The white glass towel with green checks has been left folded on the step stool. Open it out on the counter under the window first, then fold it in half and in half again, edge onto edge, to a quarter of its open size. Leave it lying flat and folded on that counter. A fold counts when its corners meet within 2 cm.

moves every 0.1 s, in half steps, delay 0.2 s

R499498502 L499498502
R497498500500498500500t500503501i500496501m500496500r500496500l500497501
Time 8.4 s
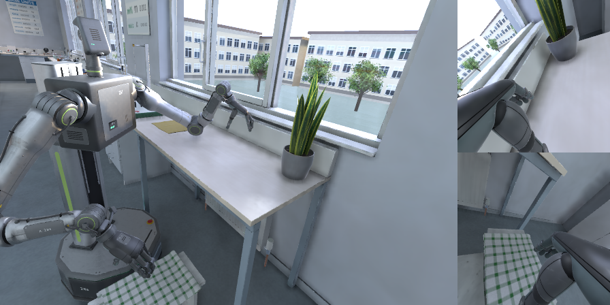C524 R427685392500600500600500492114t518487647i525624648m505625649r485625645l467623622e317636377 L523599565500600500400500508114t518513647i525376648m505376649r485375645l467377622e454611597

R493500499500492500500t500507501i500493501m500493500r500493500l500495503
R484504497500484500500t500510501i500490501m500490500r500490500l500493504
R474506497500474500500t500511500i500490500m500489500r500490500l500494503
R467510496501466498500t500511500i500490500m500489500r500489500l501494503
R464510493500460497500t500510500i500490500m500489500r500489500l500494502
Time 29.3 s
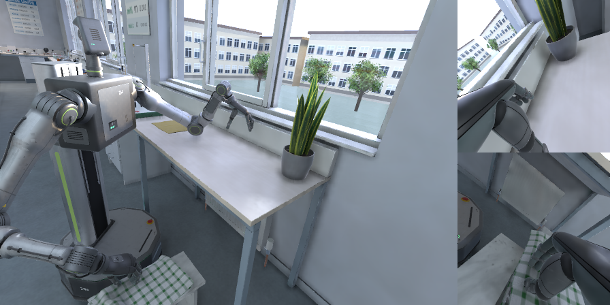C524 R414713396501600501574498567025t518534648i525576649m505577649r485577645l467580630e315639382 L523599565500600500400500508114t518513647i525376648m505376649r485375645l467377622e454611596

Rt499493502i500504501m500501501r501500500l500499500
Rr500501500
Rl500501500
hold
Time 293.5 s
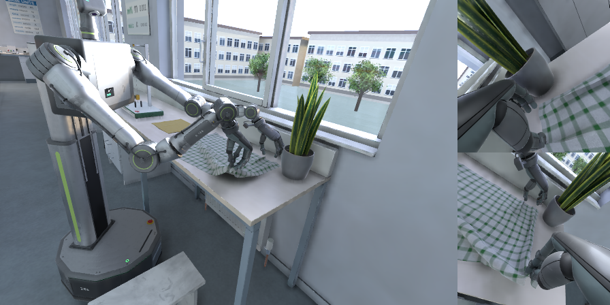C524 R512604452482598489584521549000t512554646i526557649m505568649r485557645l467560630e432590430 L566618523514599505417509555054t518480648i525408649m505409649r485408645l467405630e456571562

hold
hold
hold
hold
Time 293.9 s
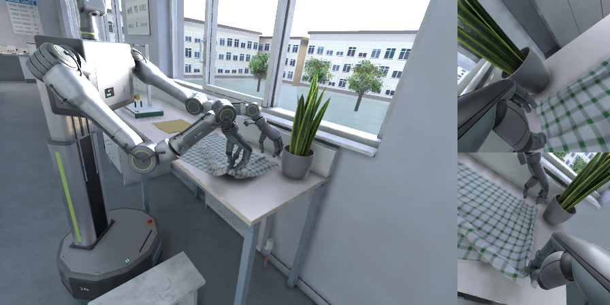C524 R511605452482598489584521549000t512554646i526557649m505568649r485557645l467560630e431591430 L564617523510599510418502557054t518480648i525408649m505409649r485408645l467405630e458567560

hold
L494496501
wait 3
L494498492500502497500t500497500i500502500m500502500r500502500l500503500
L492498478497506495500t500494500i500505500m500505500r500505500l500506500
L491498458492512491500m500505500r500505500
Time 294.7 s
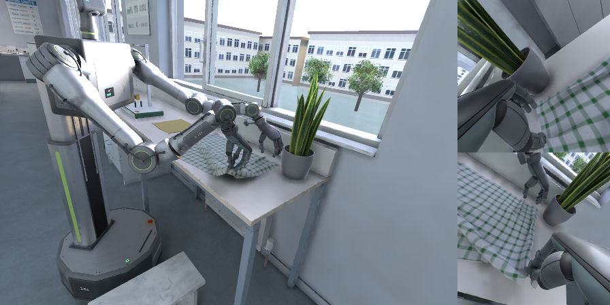C524 R511605452482598489584521549000t512554646i526557649m505568649r485557645l467560630e431591430 L564617523510599510418503557054t518480648i525408649m505409649r485408645l467405630e458567560

L489500444490516487500t500495500i500505500m500505500r500506500l500506500
L487504437489518485500t500496500i500505500m500505500r500505500
L489512441489516485500t500496499i500502500m500502500
L493518458492510491500t501484496i500508498m500505498
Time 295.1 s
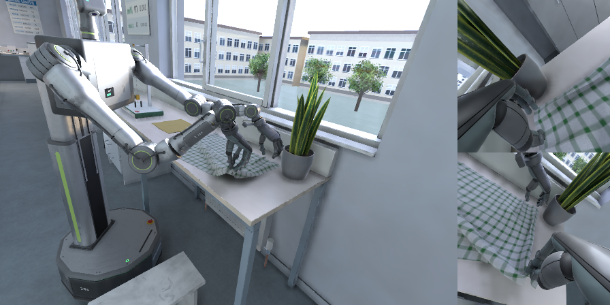C524 R511605452482598489584521549000t512554646i526557649m505568649r485557645l467560630e431591430 L564617516515599506421508561043t518474648i525413649m505414649r485413645l467412630e456569559

R499498502 L495526475494506495500t500499500i500501500m500501500
L497526487t500493498i500504499m500503499
L497528495t499508502i500497501m500498501
L498522499
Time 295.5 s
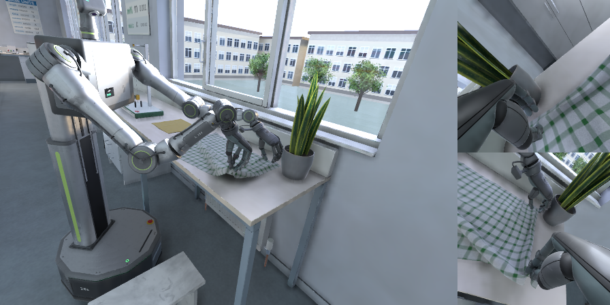C524 R511605452482598489584521549000t512554646i526557649m505568649r485557645l467560630e431591430 L563621507521598499427516566027t519464646i525420648m505419648r485417645l467414630e455571556

L498514499i500498501m500496501
L497508500
Lm500496501
hold
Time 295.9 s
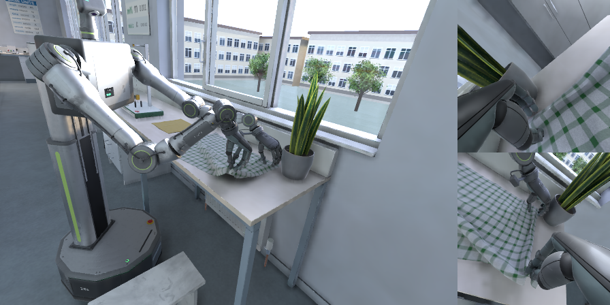C524 R511605452482598489584521549000t512554646i526557649m505568649r485557645l467560630e431591430 L564625507522598498428518567035t518471648i525417649m505419649r485417645l467414630e455571555

hold
Lm500497500
Lt500498500i500502500m500501500r500502500l500502500
Lt500494500i500505500m500505500r500506500l500505500
Li500505500m500505500l500505500
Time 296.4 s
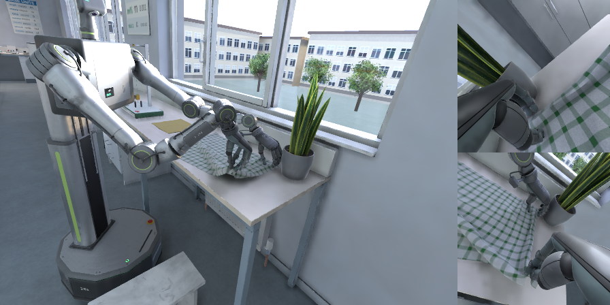C524 R511605452482598489584521549000t512554646i526557649m505568649r485557645l467560630e431591430 L564626507522597498428518567036t517471648i525418649m505418649r485417645l467414630e455571555

Lt500495500i500505500m500506500r500506500l500505500
Lt500495500i500505500m500506500r500506500l500505500
L495496503t500496500i500505500m500506500r500506500l500505500
Lt500495500i500506500m500506500r500506500l500505500
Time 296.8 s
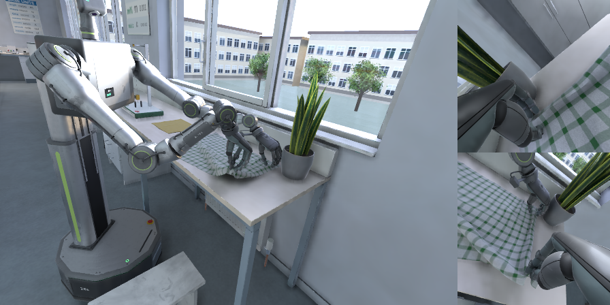C524 R512605452482598489584521549000t512554646i526557649m505568649r485557645l467560630e431591430 L564626506522598498427517567024t518465648i525423649m505424649r485423645l467420630e455570555

Lt500495500i500506500m500506500r500506500l500505500
Lt500495500i500506500m500506500r500506500l500505500
Lt500495500i500506500m500506500r500506500l500505500
Lt500495500i500506500m500506500r500506500l500505500
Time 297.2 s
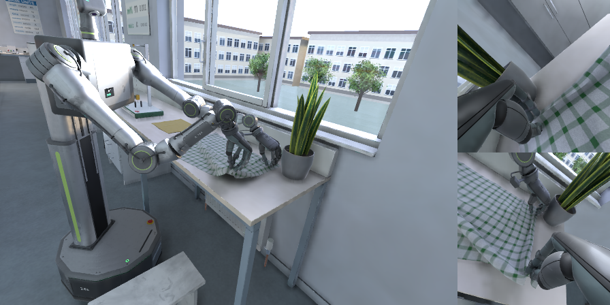C524 R512605452482598489584521549000t512554646i526557649m505568649r485557645l467560630e431591430 L564626506522598499427517567011t518459648i525431649m505432650r485431645l467426630e455570555

Lt500495500i500506500m500506500r500506500l500505500
Lt500495500i500507500m500506500r500506499l500505500
Lt500494500i500507499m500505500r500505499l500505500
L494498501t500493499m500504499l501505500
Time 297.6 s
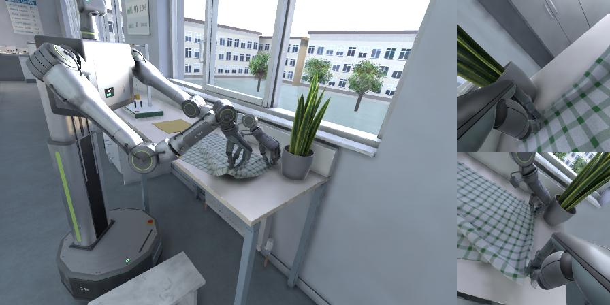C524 R512605452482598489584521549000t512554646i526557649m505568649r485557645l467560630e431591430 L564626506522598499427517567000t518454649i525437650m505439650r485439645l467433630e455570555

L494500501t500495499i499504499l501505500
Lt502480493i498511496m500507497
Lt504466485i497520492m501510495
L493500502t506456477i497525488m501511493
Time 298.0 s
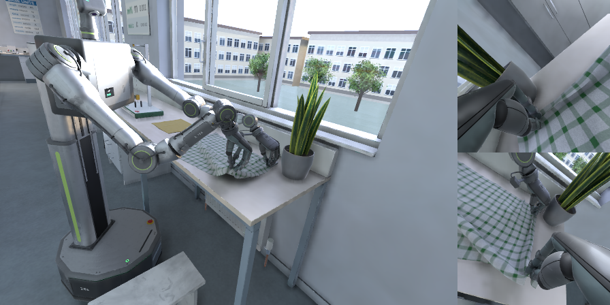C524 R511605452482598489584521549000t512554646i526557649m505568649r485557645l467560630e431591430 L564626506522598499427517567000t518454649i525439650m505442650r485443644l467439630e455570555

hold
Lt505467481i493519490
L496498502t507470483i495521490m503508496
hold
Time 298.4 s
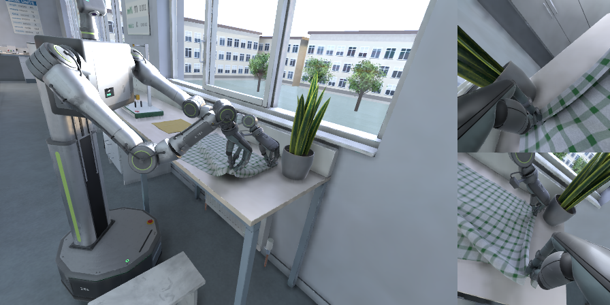C524 R512605452482598489584521549000t512554646i526557649m505568649r485557645l467560630e431591430 L564627506522598499427517567000t516440645i527443649m503445648r485443644l468440630e455570555

hold
Lm500511494
hold
hold
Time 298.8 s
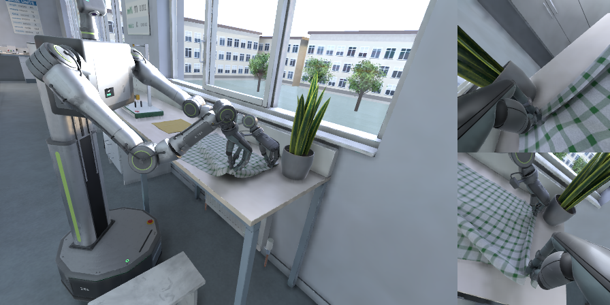C524 R512605452482598489584521549000t512554646i526557649m505568649r485557645l467560630e431591430 L564627506522598499427517567000t518440645i527441649m506444649r485443644l468440630e455570555

Lm498510494
hold
L493496502
hold
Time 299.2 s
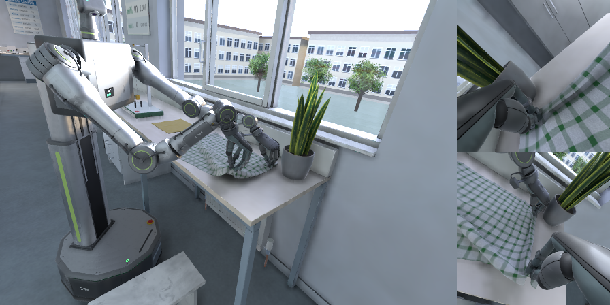C524 R512605452482598489584521549000t512554646i526557649m505568649r485557645l467560630e431591430 L564627506522598499427517567000t518440645i528441649m506444648r485443644l468440630e455570555

Lm501510495
L493496502
hold
hold
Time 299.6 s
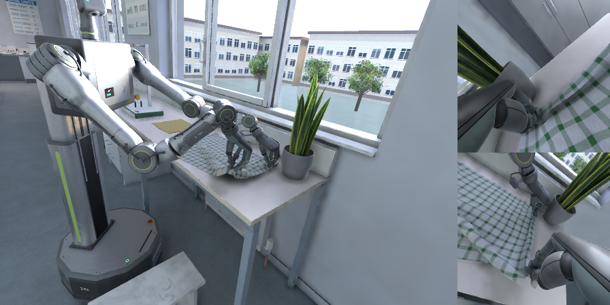C524 R512605452482598489584521549000t512554646i526557649m505568649r485557645l467560630e431591430 L564627506522598499427517567000t517439645i527441649m505444648r485443644l468440630e455570555

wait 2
L495492503
L493486505
L494478508
L494470510
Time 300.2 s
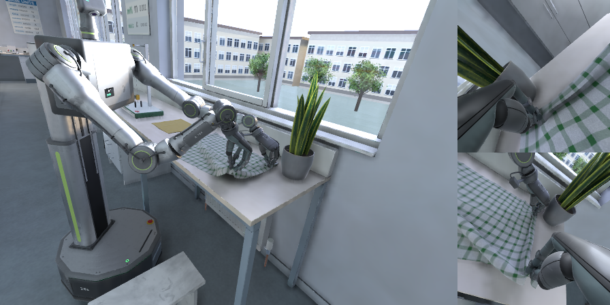C524 R512605452482598489584521549000t512554646i526557649m505568649r485557645l467560630e431591430 L564626506522598499427517567000t517439645i527441649m505444648r485443644l468440630e455571555

L495458512
L496452515
L497450516
L499454517
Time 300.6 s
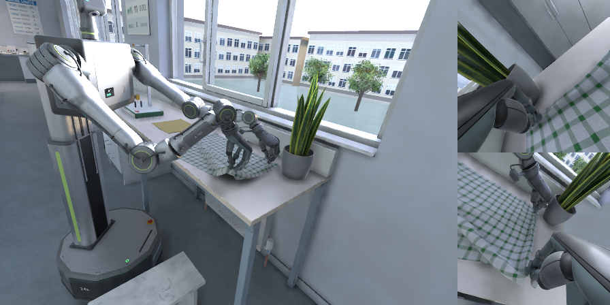C524 R512605452482598489584521549000t512554646i526557649m505568649r485557645l467560630e431591430 L563621508522598499427517567000t517439644i527441649m505444648r485443644l468440630e454572556

L498462514t501510504i498498500m500495501r500496500l500496500
L499472510
L498484506
L497490503t502507502i498503499m500498500
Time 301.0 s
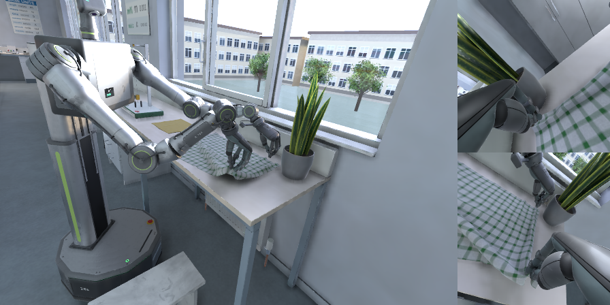C524 R512605452482598489584521549000t512554646i526557649m505568649r485557645l467560630e431591430 L564614511522598499427517567000t517439645i527439650m504443648r485441644l468438630e455572559

Lt501506501i499504499
Li499503499m500498501
Lt500507501i500502500m499498502
Lt500509501i500501500m499497502
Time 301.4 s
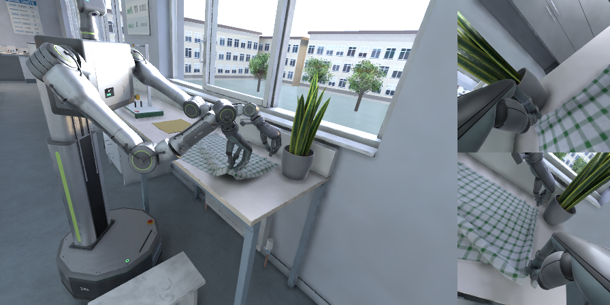C524 R512605452482598489584521549000t512554646i526557649m505568649r485557645l467560630e431591430 L564613511522598499427517567000t516439644i527438650m504442648r485439644l468436630e455572559

Lt499510501i500499500m499496502
L497498500t499508501i500499500
Li501498500m499495503
L497498500t498507501
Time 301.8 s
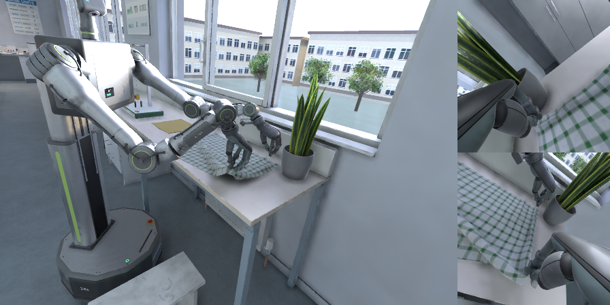C524 R512605452482598489584521549000t512554646i526557649m505568649r485557645l467560630e431591430 L564613511522598499427517567000t516442643i527440650m504444647r485439644l468436630e455572559

Lt498507501i502496501m498494503
Lt497508501
Lt497507501i502494502m498493504
Lt497507501
L496500505502500501500t497510502i502491503m498491504r500498501l499498500
L497504510506502502500t498518502i501485502m498486502r499488501l499490501
